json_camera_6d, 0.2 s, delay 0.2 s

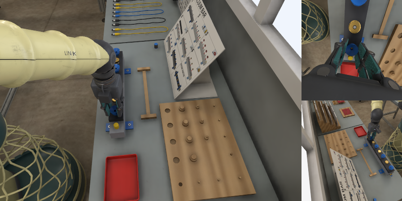R -129 26 685, 2 60 80, 100 5 -7, 30. Camera 668, -3 -60 -80
{"arm": {"position": [-0.129, 0.026, 0.685], "rotation": [0.086, -0.797, 0.598, 0.996, 0.054, -0.071], "gripper": 0.030}}

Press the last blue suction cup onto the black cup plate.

{"arm": {"position": [-0.129, 0.026, 0.686], "rotation": [0.085, -0.797, 0.598, 0.996, 0.054, -0.070], "gripper": 0.046}}
